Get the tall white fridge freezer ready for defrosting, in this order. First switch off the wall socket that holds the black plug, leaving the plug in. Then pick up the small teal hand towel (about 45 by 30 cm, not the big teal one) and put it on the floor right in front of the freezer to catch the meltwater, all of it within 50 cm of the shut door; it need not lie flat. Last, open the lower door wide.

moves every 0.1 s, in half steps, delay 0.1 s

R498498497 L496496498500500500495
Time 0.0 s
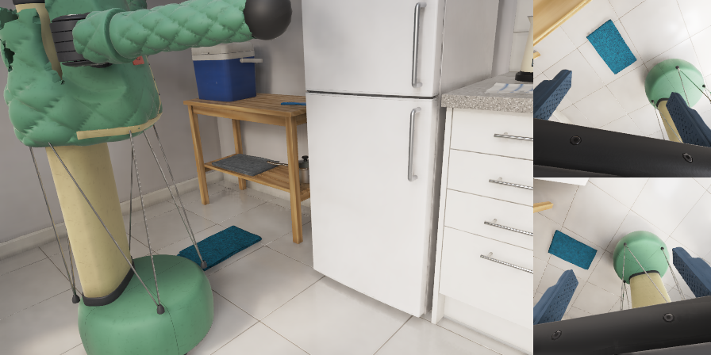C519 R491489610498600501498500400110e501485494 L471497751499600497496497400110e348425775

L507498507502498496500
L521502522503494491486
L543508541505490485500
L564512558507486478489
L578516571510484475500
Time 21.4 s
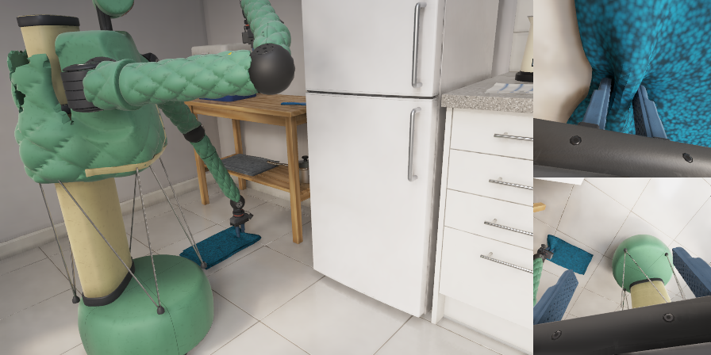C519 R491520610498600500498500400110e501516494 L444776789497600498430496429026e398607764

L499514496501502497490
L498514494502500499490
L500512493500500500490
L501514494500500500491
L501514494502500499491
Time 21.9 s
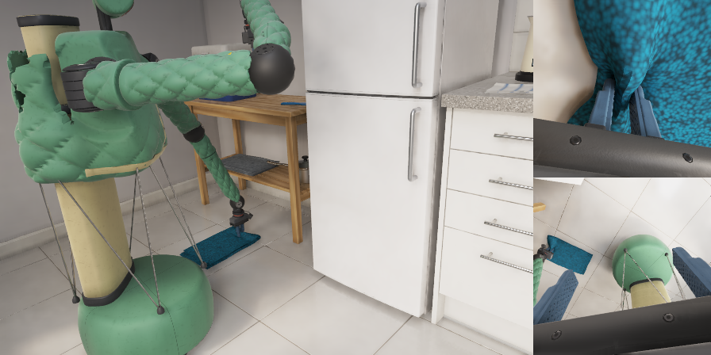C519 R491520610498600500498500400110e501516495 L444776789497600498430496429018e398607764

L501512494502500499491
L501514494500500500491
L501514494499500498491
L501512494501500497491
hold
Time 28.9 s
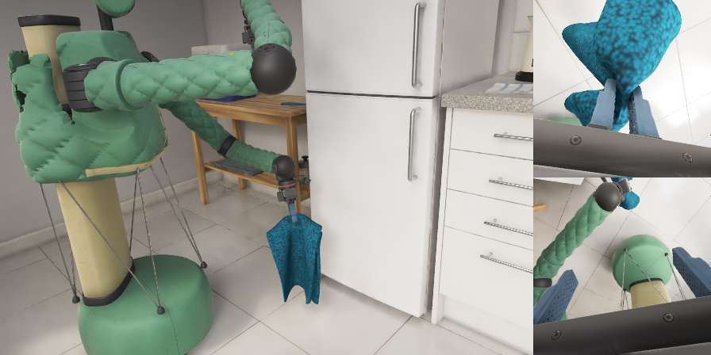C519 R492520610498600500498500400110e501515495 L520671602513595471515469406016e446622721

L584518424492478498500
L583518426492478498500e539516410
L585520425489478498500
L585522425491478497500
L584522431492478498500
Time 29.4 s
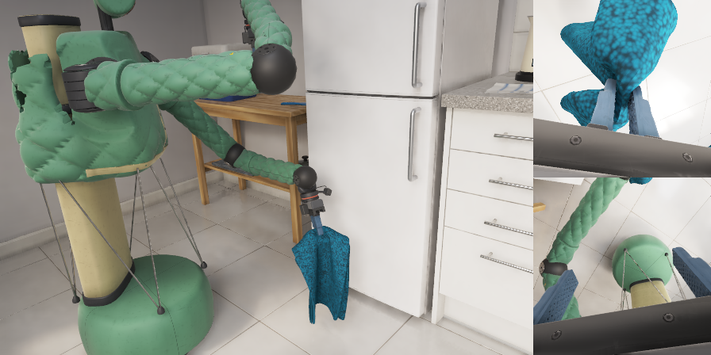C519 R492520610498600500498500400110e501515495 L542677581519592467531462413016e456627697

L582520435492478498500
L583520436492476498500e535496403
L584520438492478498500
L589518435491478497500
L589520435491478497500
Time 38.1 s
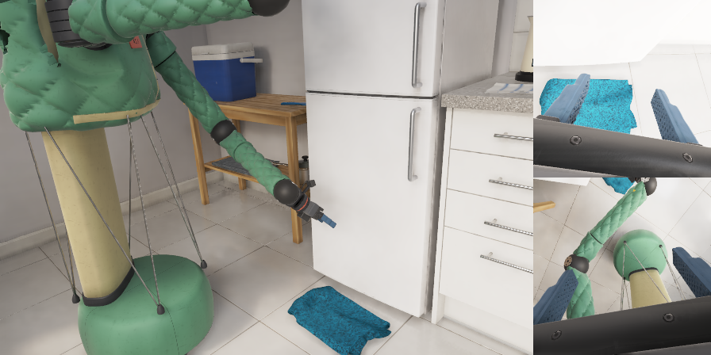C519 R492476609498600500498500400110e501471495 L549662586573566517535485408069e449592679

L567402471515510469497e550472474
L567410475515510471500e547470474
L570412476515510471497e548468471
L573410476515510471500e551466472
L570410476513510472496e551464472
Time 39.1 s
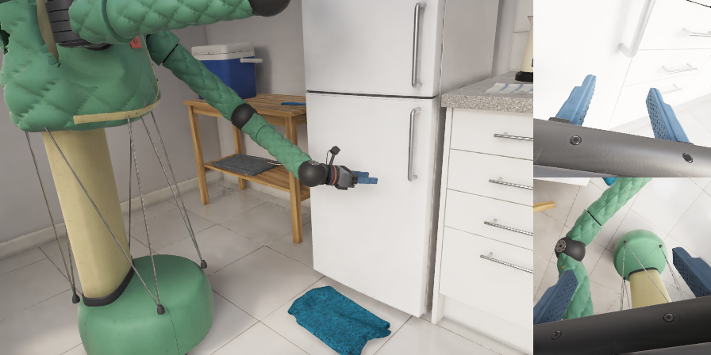C519 R492476609498600501498500400110e501471495 L586615573598517513513497401055e474574669

L532456491507506486500
L514476496
L502488499501500497500
hold
hold
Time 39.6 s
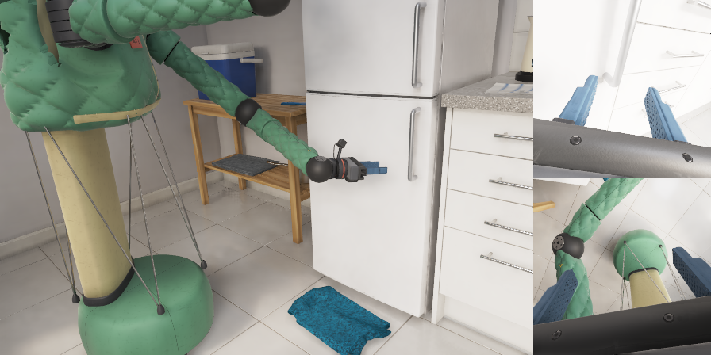C519 R492476609498600501498500400110e501471495 L590610572599510511511500401055e476571668

hold
hold
hold
L498496504
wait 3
L515500505
L533502507
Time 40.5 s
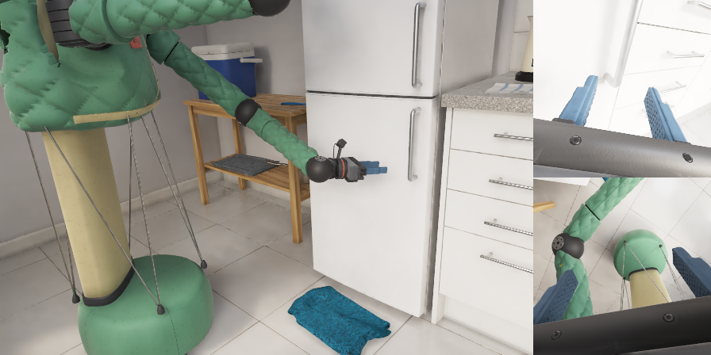C519 R492476609498600501498500400110e501471495 L591610572599510511511500401055e476571668

L557500511e522480464
L575500513e528472455
L584500515e527470446
L575504513e522472443
L565502512e521474444
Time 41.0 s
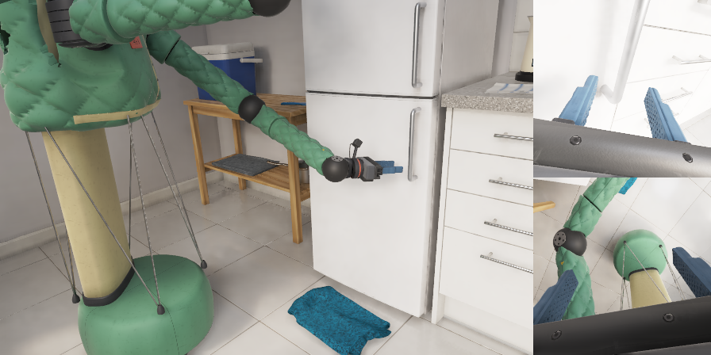C519 R492476609498600501498500400110e501471495 L608611575599509511511500401055e482564659

L548502507e514480448
L538500506e510482450
L529498505
L515498505
L503496501
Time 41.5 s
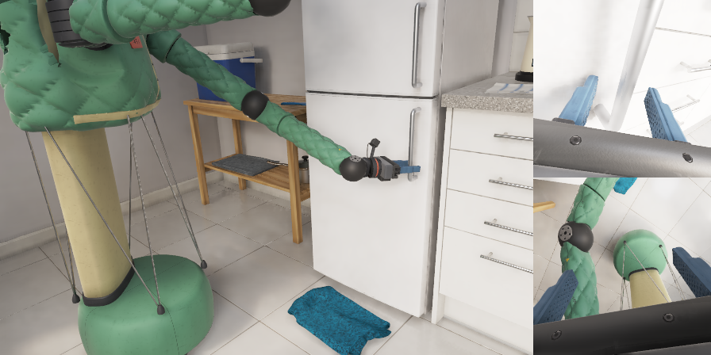C519 R492476609498600501498500400110e501471495 L620612576599510511511500401055e485561652

hold
L498494501500500500460
L498496501500500500460
L498496501500500500460
L498496501500500500460
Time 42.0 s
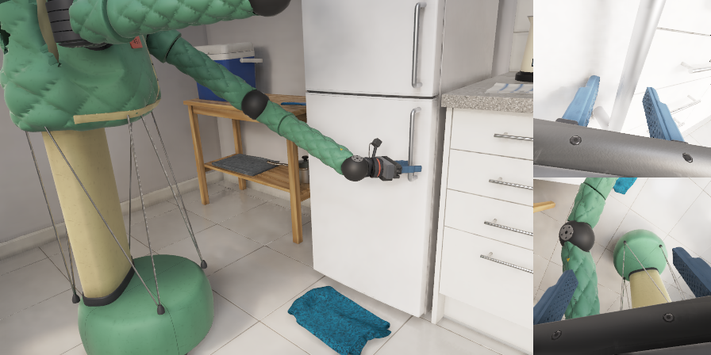C519 R492476609498600501498501400110e501471495 L621613576599510511511500401029e485561652

L497494502500500500471
hold
hold
hold
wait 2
L487494494500504500500
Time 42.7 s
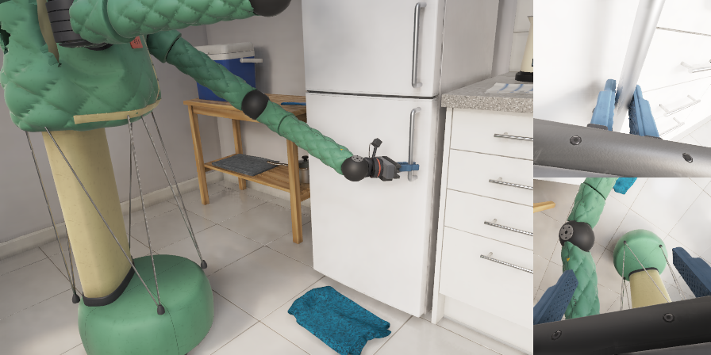C519 R492476609498600501498501400110e501471495 L621613576599510511511500401016e485561652

L474494486500506500500
L465494480500508500500
L454494473500510500500
L448494472500512500500
L450494475500512500500
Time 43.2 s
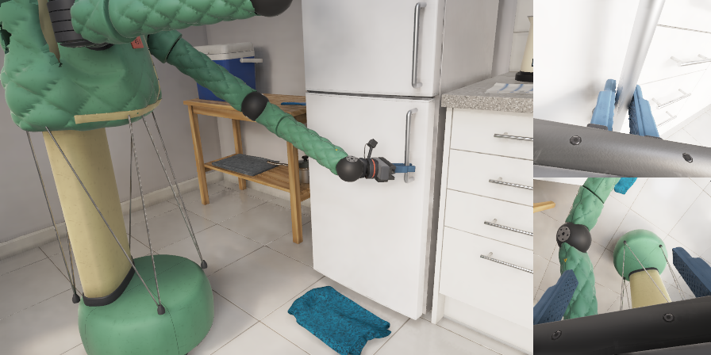C519 R492476609498600501498501400110e501471495 L613613571599510503503500400016e483563658

L445494474499512498500e494510516
L429494465499516498500e490512525
L412494460499520498500e485516536
L399494459500524500500e480518542
L391492461499526498500e479518545
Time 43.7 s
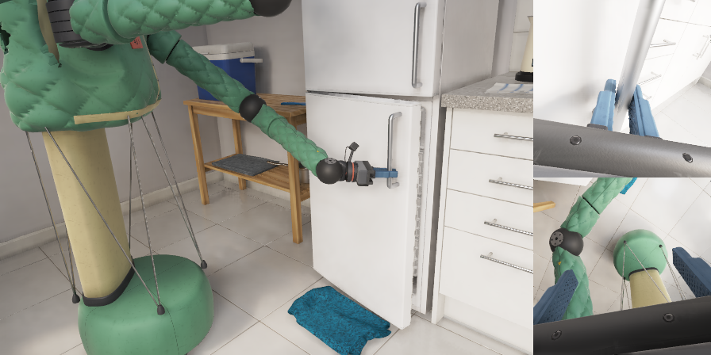C519 R492476609498600501498501400110e501471495 L594613560598510486486500401016e480567669

L390492467499524498500e481516544
L389492470499524498500e482514545
L390492474499524498500e481512544
L389494480499524498500e481510544
L385494484499526498500e480508546
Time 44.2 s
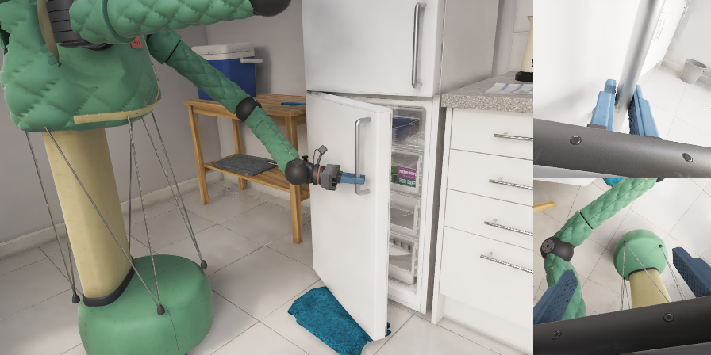C519 R492476609498600501498501400110e501471495 L566613552593510463463500407016e474570683

L383494488499526498500e481508551
L381494494499526498500e479506552
L381496501500526500500e479504552
L382498506500526500500e477502553
L383498512500524500500e478500555
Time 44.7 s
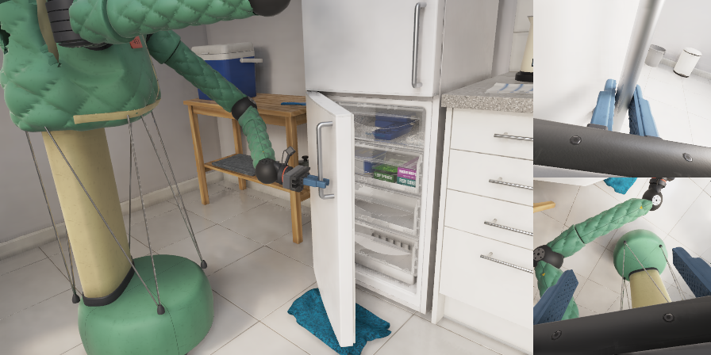C519 R491476609498600501498500400110e501471495 L536613550581510442442500419016e469571698

L381496515500526500500e479496556
L383496522500526500500e477492560
L389496527500526500500e477490560
L389496534500526500500e475488564
L392494539500526500500e476484566
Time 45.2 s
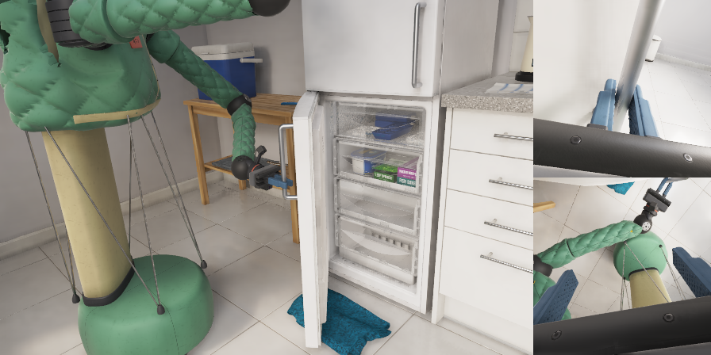C519 R492476610498600500498500400110e501471495 L507613556565510425424500435016e463569714

L394494546500526500500e473480568
L392494551500526500500e472476571
L399494554500524500500e471474569
L402494559500524500500e469472570
L406494564500524500500e467466574
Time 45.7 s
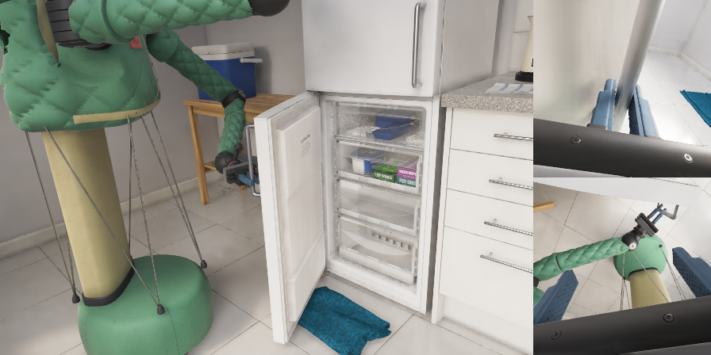C519 R492476610498600500498500400110e501471495 L480613568545510411411500455016e455564732

L406492568500526500500e467462574
L412494574500524500500e472454574
L416494576500524500500e480446568
L418492582500524500500e490432566
L422492585503524501500
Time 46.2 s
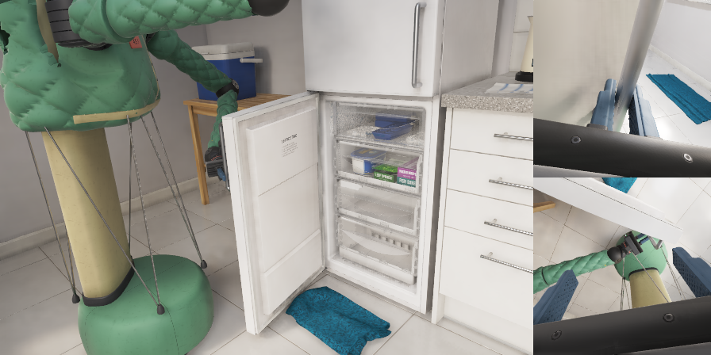C519 R492476610498600500498500400110e501471495 L456612587523509403403500477016e448552750

L435492573503520501500
L451492561500516500500
L458492553500514500500
L462492548500514500500
L466494546500514500500
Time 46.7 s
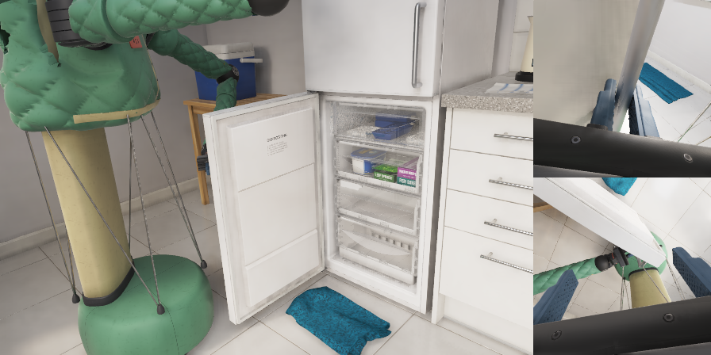C519 R492476610498600500498500400110e501471495 L443612603507509401400500493016e450537759

L464494547500514500500
L469494544502512499500
L474494536502508499500
L486494519502504499500
L493494504
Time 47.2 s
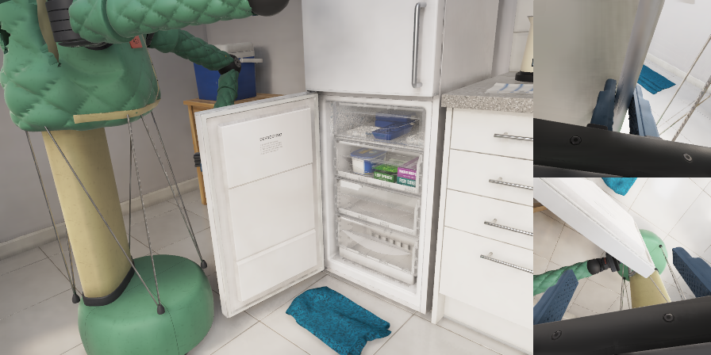C519 R492476610498600500498500400110e501471494 L436612613497509400400500503016e453528762

L496494498500500500500
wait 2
L496494498500500500540
L496494498500500500540
L498494497500500500540
L499498498500500500526
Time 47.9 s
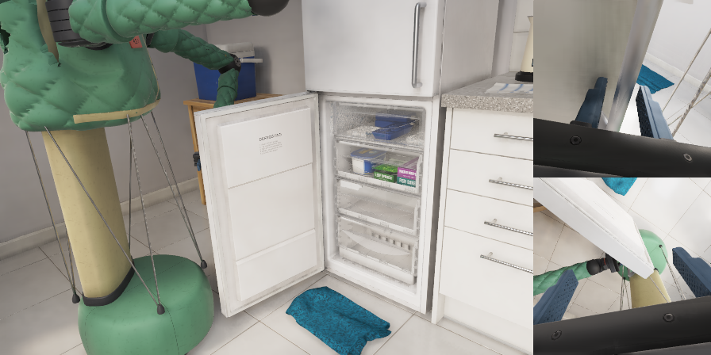C519 R491476610498600500498500400110e501471494 L436612613497509400400500503056e453528762

hold
hold
L499498503
L499498520
L497496543502500499513
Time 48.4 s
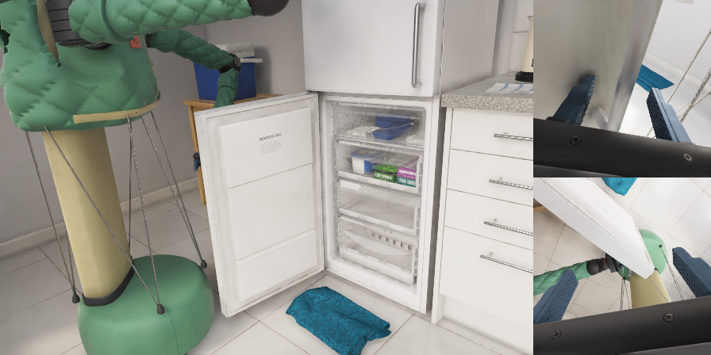C519 R492476610498600500498500400110e501472494 L436612615497509400400500503061e452526763

L497496572
L499494594500500500525
L501498604
L501500600500500500515e469444537
L499502579e466462532
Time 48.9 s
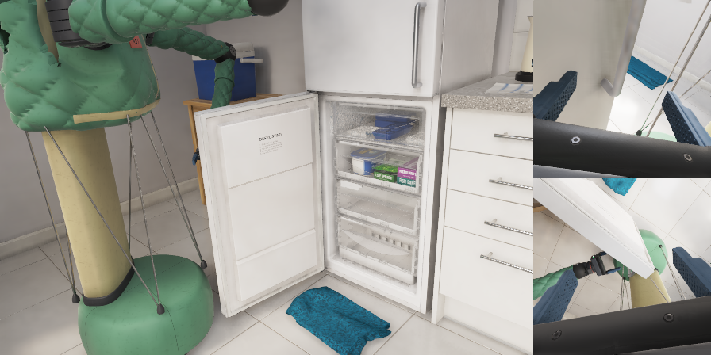C519 R492476610498600500498500400110e501472494 L436612639498510401400500503110e445511773

L498502552e474478522
L498500525e488490510
L498498508e498498501
Le505502497
hold
hold
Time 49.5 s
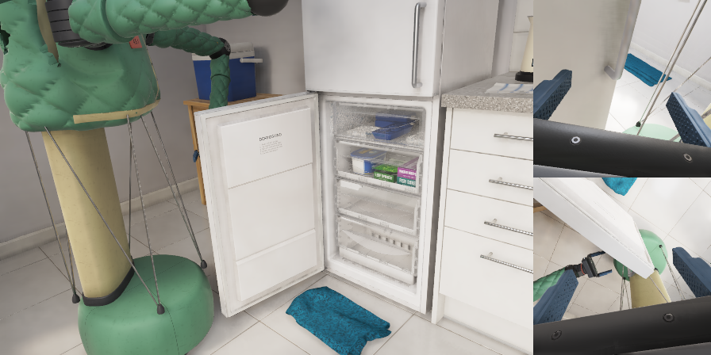C519 R492476610498600500498500400110e501472494 L436613646497510401400500503110e441509777

hold
L499498496
hold
L499498496
hold
hold
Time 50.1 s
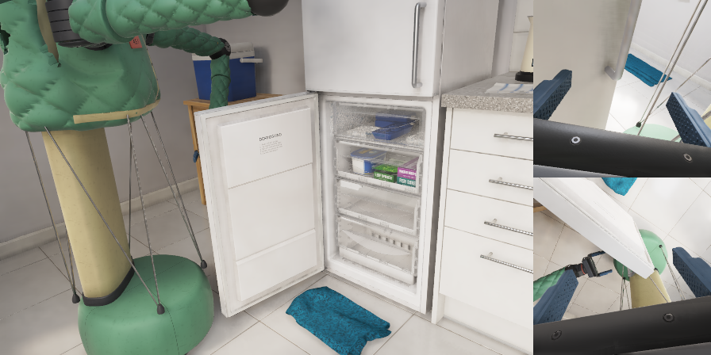C519 R492476610498600500498500400110e501472494 L436613645497510401400500503110e441509776

hold
hold
hold
hold
hold
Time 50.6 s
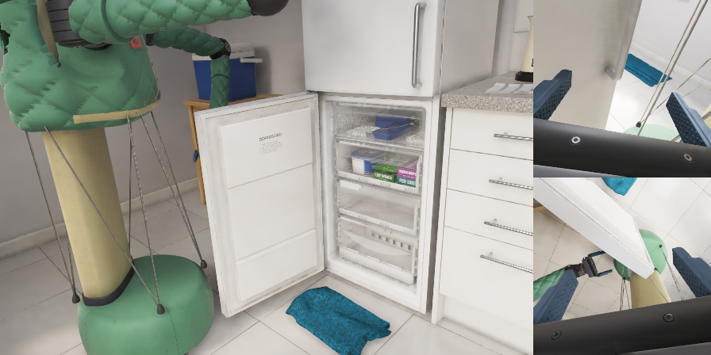C519 R492476610498600500498500400110e501472494 L436613645497510401400500503110e441509776

done
